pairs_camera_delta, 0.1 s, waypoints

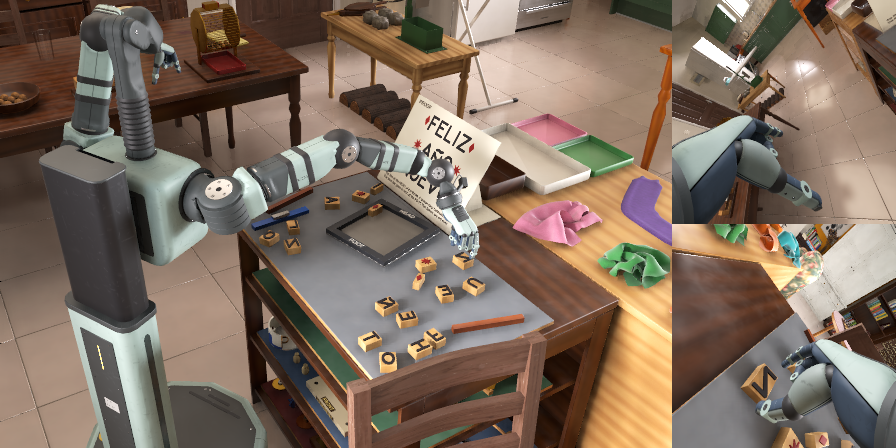R 318 62 1800, -1 83 55, 56 46 -69, 36, tips 12 5 104, 12 72 105, 5 36 62, -8 34 55. L -476 -419 2027, -1 83 55, -53 47 -71, 60, tips 13 11 103, 13 -88 104, 5 -37 62, -8 -34 55. Base. Camera 1108, 0 -83 -55

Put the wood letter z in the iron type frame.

R: position x=+2 y=+7 z=+13 thumb thumb_x=+0 thumb_y=+0 thumb_z=+0 index index_x=+0 index_y=-1 index_z=+0 middle middle_x=+0 middle_y=+0 middle_z=+0 ring ring_x=+0 ring_y=+0 ring_z=+0 | L: position x=-1 y=+0 z=+0 rotation rx=+0.1 ry=+0.1 rz=-0.1 grip=+1 thumb thumb_x=+0 thumb_y=+0 thumb_z=+0 index index_x=+0 index_y=-1 index_z=+0 middle middle_x=+0 middle_y=+0 middle_z=+0 ring ring_x=+0 ring_y=+0 ring_z=+0 | base forward=+0 left=+0 turn_left=+0.1
